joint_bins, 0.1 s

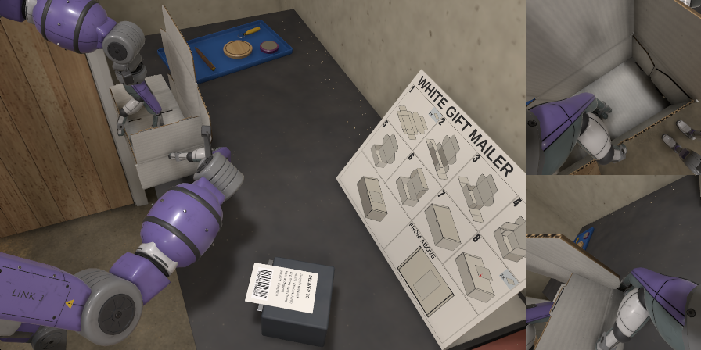R joints 52 13 -30 76 66 -62 46, 527 49 882, -33 86 -39, 87 12 -48, 59, tips 14 -1 125, 15 101 124, 6 44 73, -10 40 65. L joints 101 46 -103 90 85 -70 37, 448 203 872, -62 6 -79, -77 14 62, 71, tips 19 -23 123, 21 -111 122, 5 -106 125, -11 -112 119. Torso joints 469. Base. Camera 242 -648 1615, 38 56 -74, 82 -57 0

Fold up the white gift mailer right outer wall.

128 128 128 128 128 128 128 151 128 128 128 128 128 128 128 128 128 128 128 128 128 128 128 127 128 128 127 189 128 128 128 128 128 128 128 128 128 128 128 128 128 128 128 128
